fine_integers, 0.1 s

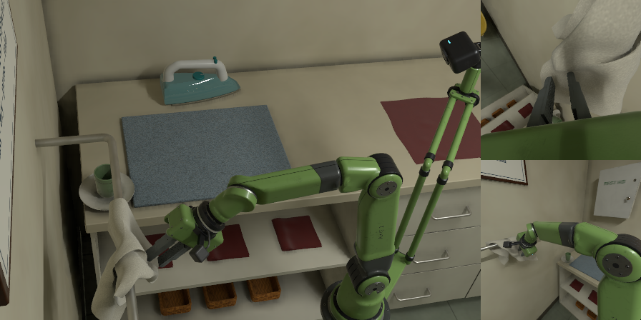R 345 345 385, 50 50 -70, 50 50 71, 24. Camera -146 944 1417, 34 -63 -69, -84 -53 7
34545,34490,38492,10213,24525,10207,2353

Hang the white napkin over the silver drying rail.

34480,34414,38492,10213,24530,10201,3951
